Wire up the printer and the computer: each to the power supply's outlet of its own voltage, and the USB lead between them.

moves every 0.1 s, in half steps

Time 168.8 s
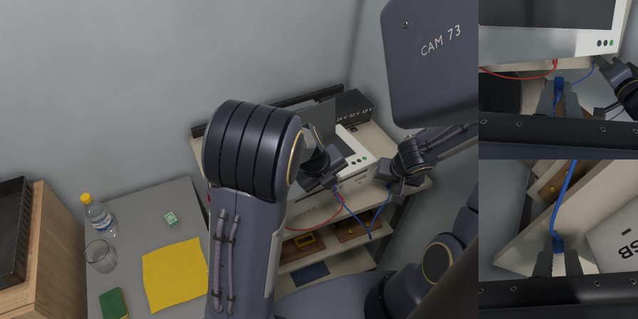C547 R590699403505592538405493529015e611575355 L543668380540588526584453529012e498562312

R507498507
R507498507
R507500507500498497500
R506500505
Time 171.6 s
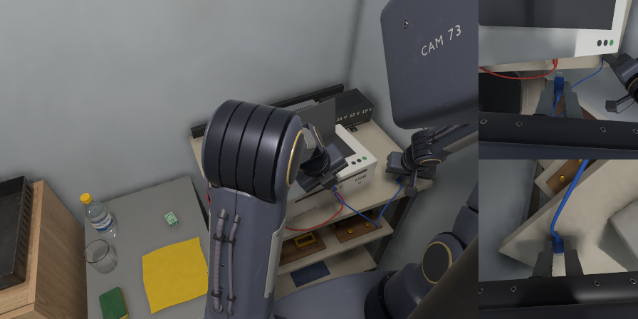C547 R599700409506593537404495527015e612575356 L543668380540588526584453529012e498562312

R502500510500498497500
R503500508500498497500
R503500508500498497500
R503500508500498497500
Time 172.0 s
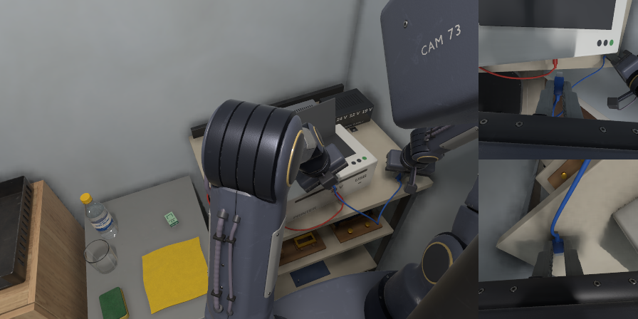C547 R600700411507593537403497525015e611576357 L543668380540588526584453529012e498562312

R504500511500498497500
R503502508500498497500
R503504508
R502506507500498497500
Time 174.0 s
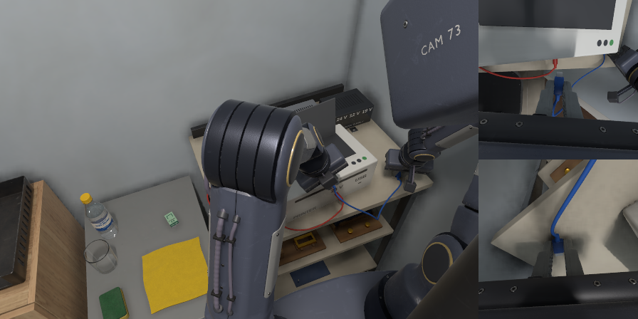C547 R601702414509593536403500523016e611578360 L543668380540588526584453529012e498562312

hold
R500500497494500500500
R501500499489500504500
R500502500486502504500e510508504
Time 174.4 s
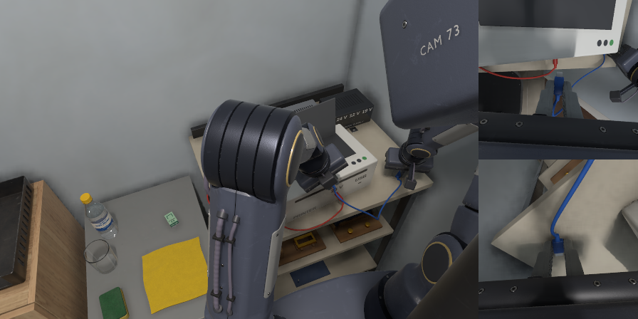C547 R601702414507595532403499524016e611578360 L543668380540588526584453529012e498562312

R499502499486500504500
R499502499485500502500
R499502499485500502500
R499502499486500504500
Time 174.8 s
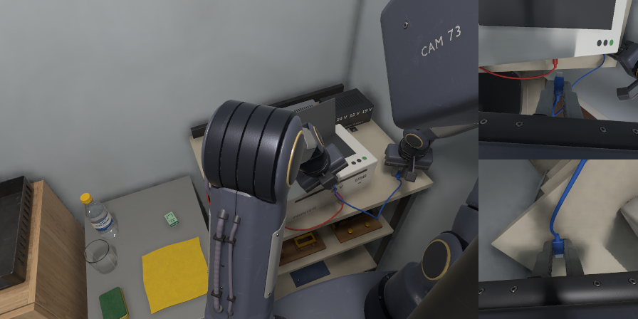C547 R601703414505598521403500524016e616581360 L543668380540588526584453529012e498562312

R499502499485500505500
R499504499485500505500
R500504497486500504500
R500504497486500504509
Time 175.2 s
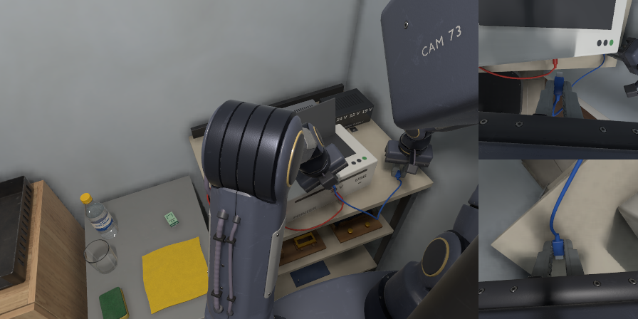C547 R601703414502599511403499524016e620584361 L543668380540588526584453529012e498562312

R500504497485500502500
R500506497485500502500
R499506499485500502500
R499504499486500504500
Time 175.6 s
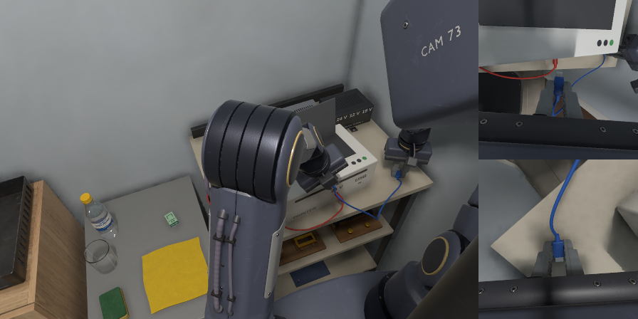C547 R601704414500600500403500524016e622588364 L543668380540588526584453529012e498562312

R500502497486500504500
hold
R500502497
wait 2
R500502497500500500490
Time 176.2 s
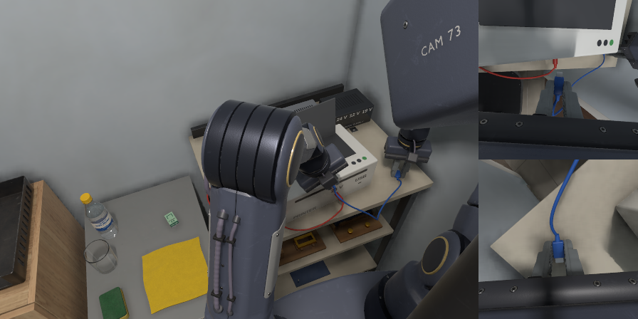C547 R601704414498600495403499524016e623590365 L543668380540588526584453529012e498562312

hold
hold
hold
hold
hold
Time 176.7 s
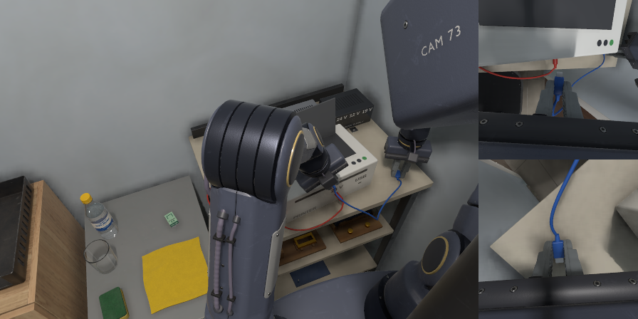C547 R601704414498600495403499524015e623590365 L543668380540588526584453529012e498562312

L508500499499498504500
L520502502498498509500
L534506504495498512500
L541508505495496514500
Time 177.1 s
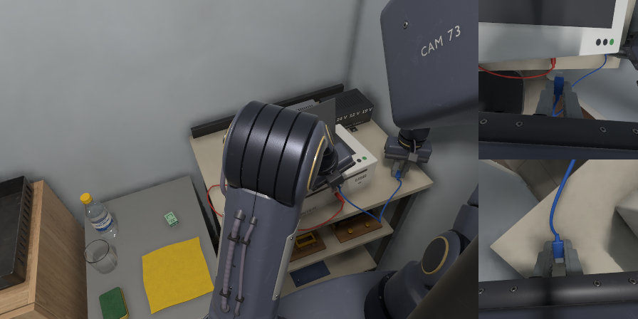C547 R601704414498600495403499524015e623590365 L547668381535590525585458531012e505563311

L546508506494494516500
L547508504494496519500
L546508506494496516500
L546506506494496516500
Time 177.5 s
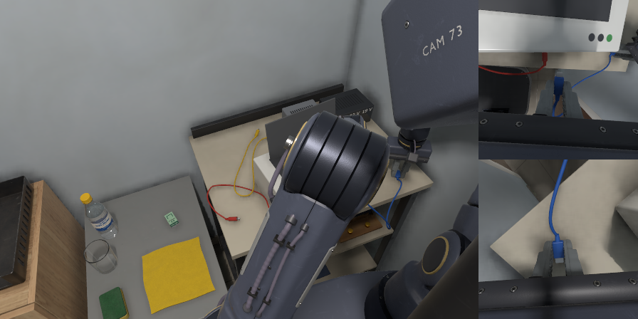C547 R601704414498600495403499524015e623590365 L556670382523595521589470535012e521569310

L544506507494496516500
L546508506494496516500
L543512506494496516500
L539516508494496516500
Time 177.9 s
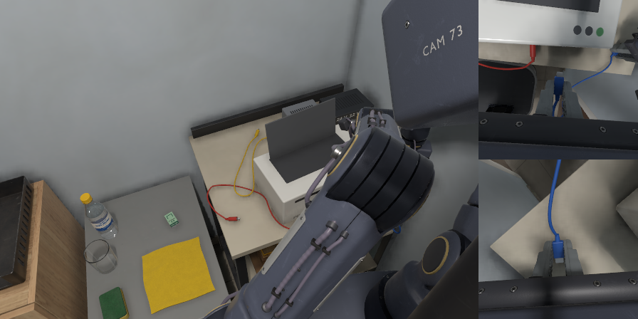C547 R601704414498600495403499524015e623590365 L566672384511598517590483539012e533576311

L529528510494496513500
L521538513495498512500
L515544513496498510500
L515544513496500510500
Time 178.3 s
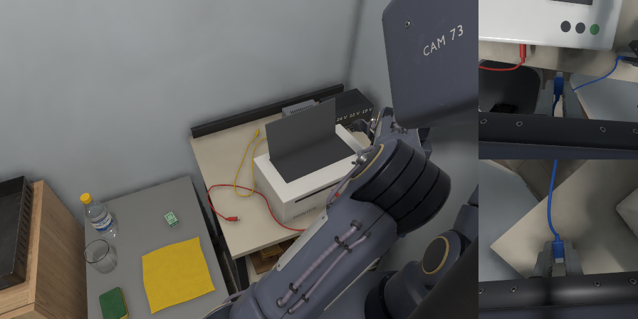C547 R601704414498600495403499524015e623590365 L571679387502599513591493541012e542586315

L515546513495500509500
L513546512496500507500
L506548511498498506500e527548521
L502546510
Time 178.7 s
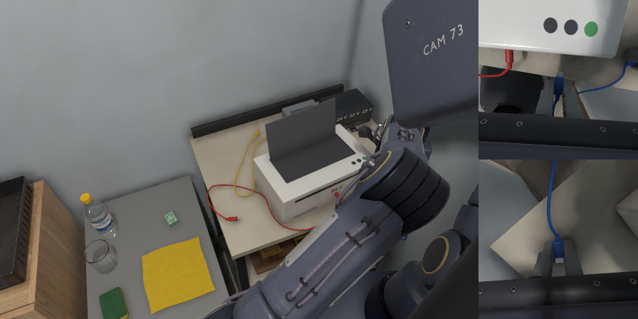C547 R601704414498600495403499524015e623590365 L574689390496599510591499542012e547595320

L498540509
L496530504
L496516502
hold
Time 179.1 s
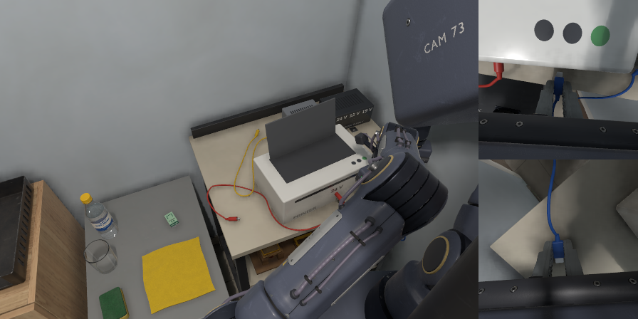C547 R601704414498600495403499524015e623590365 L573696391496599510591500542012e548599322

hold
L499498501
L497498503
L495498506
L493496507
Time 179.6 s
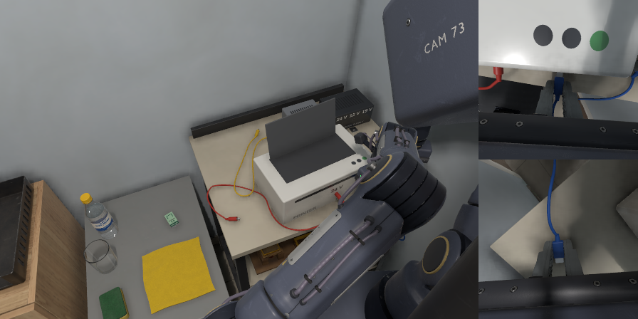C547 R601704414498600495403499524015e623590365 L573696392496599510591499542012e548600323

L492496509
L495498509499500501500
L495498506
L496498504
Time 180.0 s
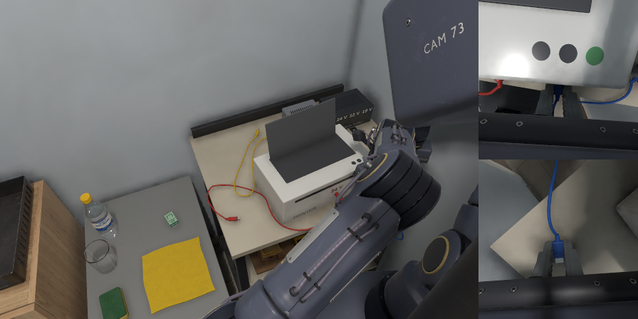C547 R601704414498600495403499524015e623590365 L572696394495599510591501542012e547601325

hold
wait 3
L499498499
hold
L499500501
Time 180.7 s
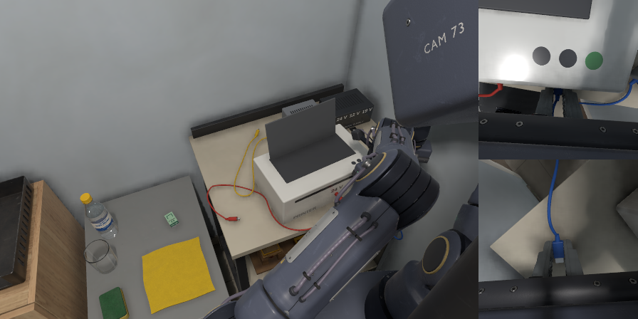C547 R601704414498600495403499524015e623590365 L572696395495599510591500542012e547601325

L499500501
L496498502
hold
L497498500
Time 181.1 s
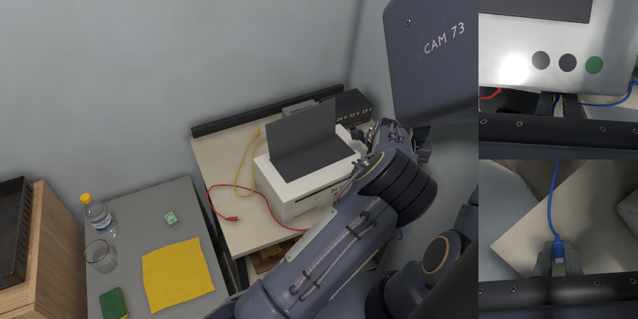C547 R601704414498600495403499524015e623590365 L571696396495599509591500542012e547601326

L499496501
L497496503
hold
L496496502
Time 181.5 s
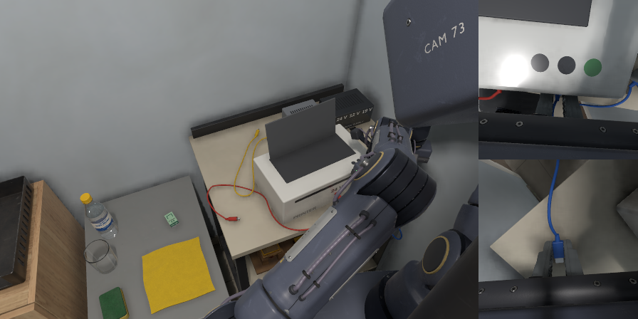C547 R601704414498600495403499524015e623590365 L571696396495599509591500542012e547601326

L497496503
hold
L496496504
hold
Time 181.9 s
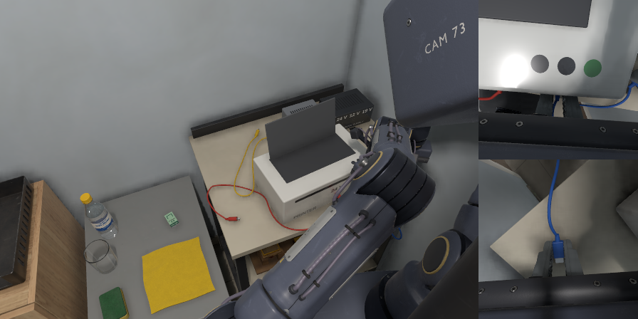C547 R601704414498600495403499524015e623590365 L571696396495599509591500542012e547602327

L495496503
L495496503
hold
L495496503
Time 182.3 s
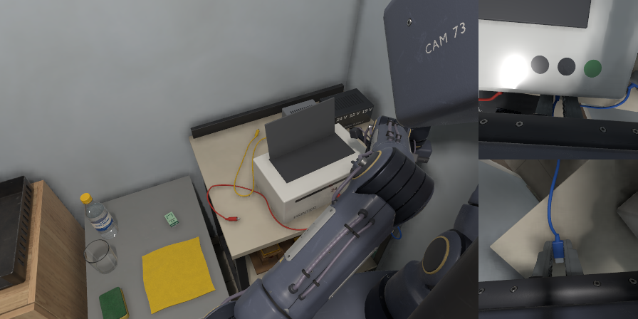C547 R601704414498600495403499524015e623590365 L571696397496599509591500542012e546602327

L495496503
L493496505
L493498505
hold
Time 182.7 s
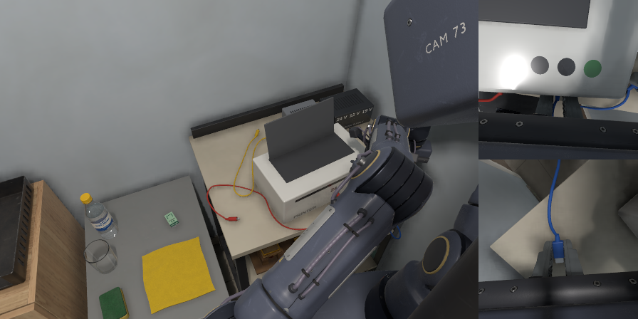C547 R601704414498600495403499524015e623590365 L571696398496599509591500542012e546602328

L495498503
L493498505
hold
L493498505
hold
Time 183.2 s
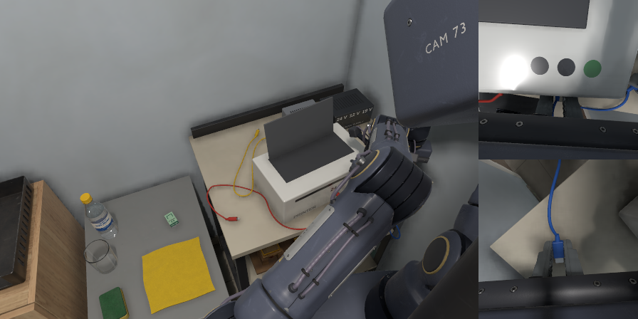C547 R601704414498600495403499524015e623590365 L571696398496599509591500542012e546602328

hold
hold
R496490502500498497500
R493478505
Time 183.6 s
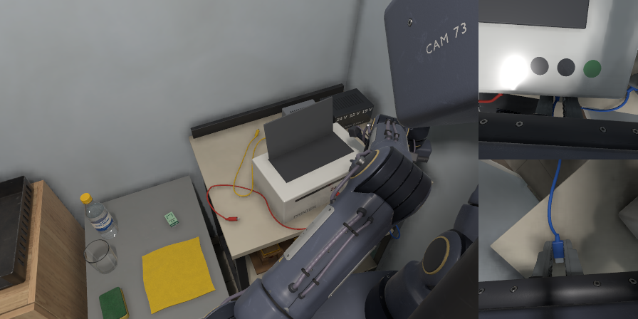C547 R601703414498600495403500523015e623590365 L571696398495599509591500542012e546602328

R489462512501496499500
R488456513500494500500
R480462522500492500500
R473474530500490500500
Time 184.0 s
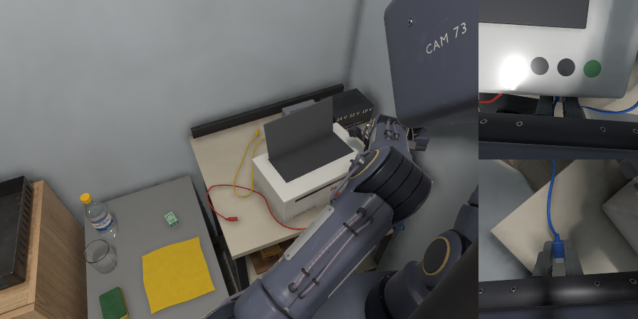C547 R598696418499600495402500519015e621587364 L571696398496599509591500542012e546602328

R468486536500490500500
R466492539500488500500
R464496540500488500500
R464498543501488499500
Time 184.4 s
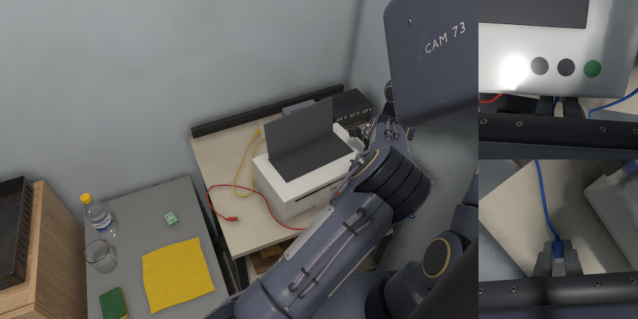C547 R591694427499600494401500511015e618591369 L571696398496599509591500542012e546602328

R464498543503486500500
R464496540501486501500
R464494540500488500500
R464496540500488500500
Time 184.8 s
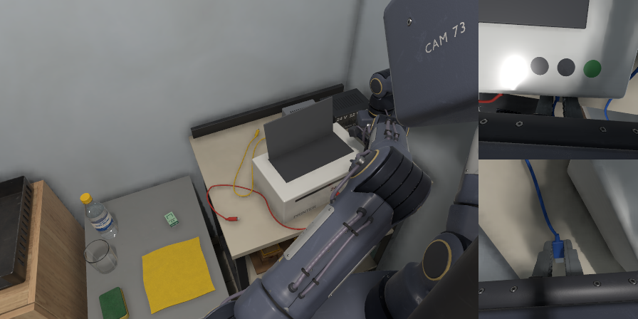C547 R584694436499600494400500501015e613596376 L570696398495599509591500542012e546602328

R463496542501486499500
R464498540501488499500
R463498542500488500500
R464498540501488501500
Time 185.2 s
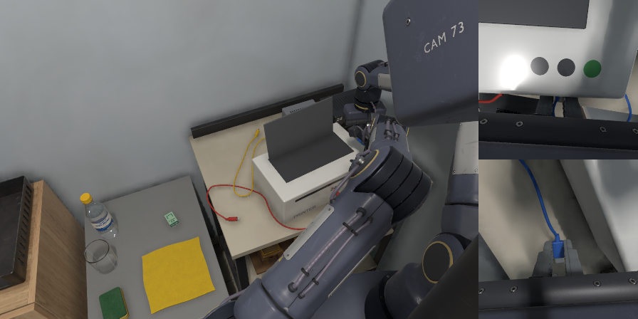C547 R577694444500600494400500492015e607602382 L570696398496599509591500542012e546602328

R466498542501488501500
R466498542501488499500
R466498542501488499500
R465498536500490500500
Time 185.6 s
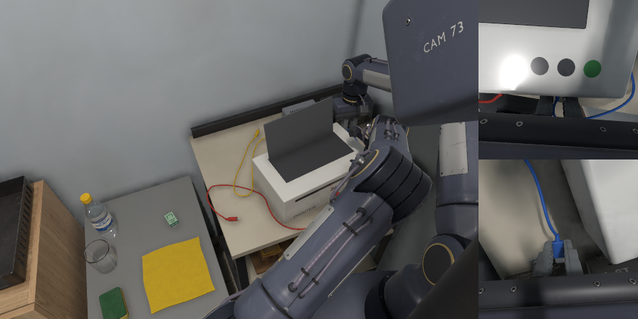C547 R570694453501600495401500484015e600609387 L570696398496599509591500542012e546602328

R461498519500492500500
R460498500
R462498488503498500500
R471498485
